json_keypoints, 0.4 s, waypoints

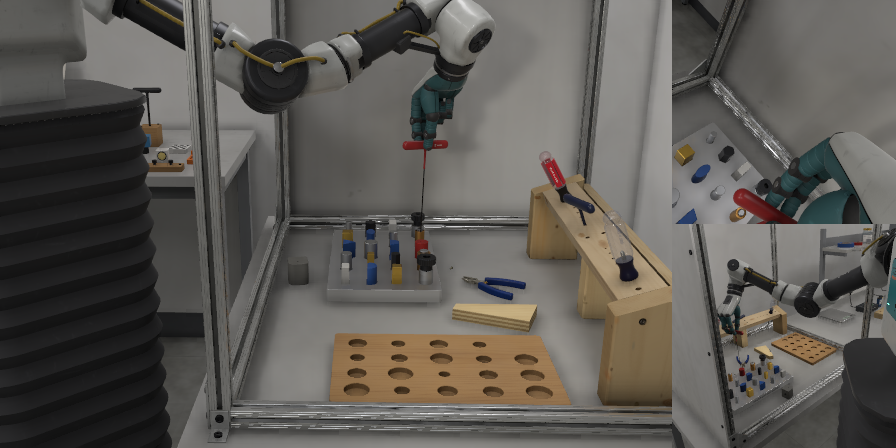R 525 -402 1018, -7 -2 -100, 43 90 -5, 8, tips 15 35 125, 23 57 126, 6 58 125, -10 43 56, -22 42 51. Base. Camera -455 -1327 1315, 61 73 -32, 77 -64 -1
{"arm": {"points": [533.8, -399.7, 1138.0, 519.5, -414.2, 1019.0, 531.4, -389.5, 1017.7], "thumb": [15.0, 34.9, 124.8], "index": [23.4, 57.2, 126.0], "middle": [6.0, 57.7, 125.1], "ring": [-10.1, 43.4, 55.7], "little": [-21.7, 41.7, 50.6]}, "base": [0.0, 0.0, 0.000]}

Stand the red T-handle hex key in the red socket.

{"arm": {"points": [538.1, -401.2, 1138.3, 525.5, -413.2, 1019.2, 534.4, -395.3, 1018.1], "thumb": [16.7, 47.8, 120.8], "index": [22.2, 50.3, 123.8], "middle": [6.3, 52.5, 123.3], "ring": [-10.2, 43.7, 55.5], "little": [-21.3, 41.7, 50.6]}, "base": [-0.1, 0.0, 0.000]}
